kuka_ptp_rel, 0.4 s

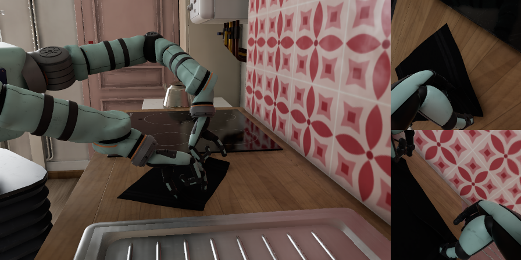R joints 105 3 -99 61 -148 39 -108, 563 238 22, 27 22 -94, 74 58 34, 26, tips 13 13 104, 13 67 105, 5 37 62. L joints 79 93 -84 101 124 -64 -97, 499 414 23, 60 25 -76, 44 69 57, 25, tips 13 -11 104, 13 -62 104, 5 -36 62. Torso joints 234. Camera 955 -233 323, -60 75 -27, 78 62 0

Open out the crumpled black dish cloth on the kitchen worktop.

R: PTP_REL {A1 0.21, A2 0.24, A3 0.04, A4 0.38, A5 0.08, A6 0.15, A7 0.00}
R: GRIP(28.9)
R: SET_thumb({thumb_x 0.0, thumb_y -1.0, thumb_z -0.2})
L: PTP_REL {A1 0.13, A2 0.11, A3 0.08, A4 0.12, A5 0.12, A6 -0.24, A7 0.15}
L: GRIP(31.6)
L: SET_index({index_x 0.1, index_y -2.5, index_z 0.4})
